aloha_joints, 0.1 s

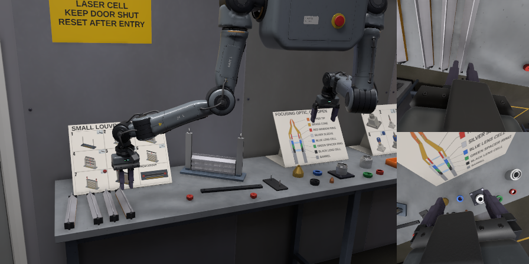R joints -18 -6 19 120 -22 -84 6, 365 -322 267, 28 -6 -96, -6 -100 4, 94. L joints -3 3 83 73 -14 -76 -57, 83 631 101, 0 0 -100, 21 -98 0, 22. Torso joints 741. Base. Camera -1164 620 643, 95 -20 -26, -20 -98 2
[-0.049, 0.054, 1.442, 1.282, -0.239, -1.326, -1.000, 0.23, -0.316, -0.112, 0.325, 2.088, -0.383, -1.464, 0.102, 1.00, 0.741, 0.000, 0.000, 0.000]

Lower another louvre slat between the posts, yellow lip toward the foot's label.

[-0.049, 0.059, 1.434, 1.267, -0.234, -1.317, -0.998, 0.23, -0.316, -0.112, 0.325, 2.088, -0.383, -1.465, 0.102, 1.00, 0.741, 0.000, 0.000, 0.000]
